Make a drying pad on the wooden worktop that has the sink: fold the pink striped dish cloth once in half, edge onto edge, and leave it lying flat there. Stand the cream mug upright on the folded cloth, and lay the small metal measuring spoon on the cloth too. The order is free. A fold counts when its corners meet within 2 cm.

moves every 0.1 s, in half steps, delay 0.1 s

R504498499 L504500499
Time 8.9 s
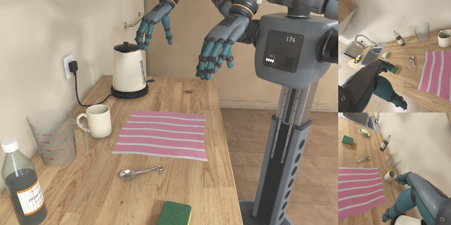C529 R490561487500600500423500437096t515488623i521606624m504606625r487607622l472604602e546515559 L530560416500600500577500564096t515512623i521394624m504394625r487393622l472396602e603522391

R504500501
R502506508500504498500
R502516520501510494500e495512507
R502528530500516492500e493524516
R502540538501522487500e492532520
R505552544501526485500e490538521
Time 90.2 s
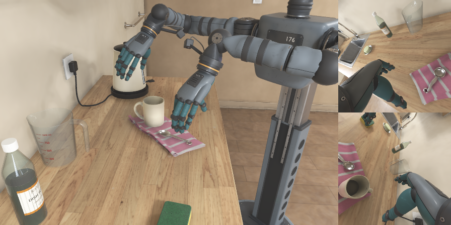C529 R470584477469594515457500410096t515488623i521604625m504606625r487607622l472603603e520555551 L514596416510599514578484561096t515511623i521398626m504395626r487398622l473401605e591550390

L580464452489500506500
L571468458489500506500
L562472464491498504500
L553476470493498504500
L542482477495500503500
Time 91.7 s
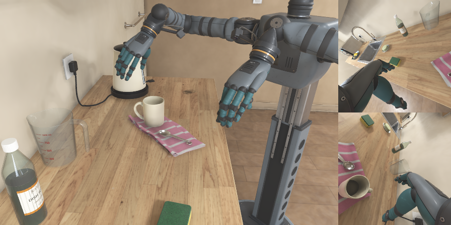C529 R470583477469594515457500410096t515488623i521604625m504606625r487607622l472603603e520555551 L541583398500600500577500563096t515512623i521398625m504394626r487393622l473399604e616546377

hold
hold
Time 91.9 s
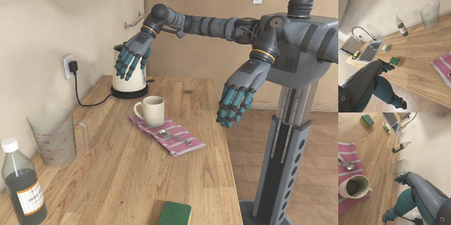C529 R470583477469594515457500410096t515488623i521604625m504606625r487607622l472603603e520555551 L541583398500600500577500563096t515512623i521398625m504394626r487393622l473399604e616546377

hold
hold
hold
hold
hold
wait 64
done
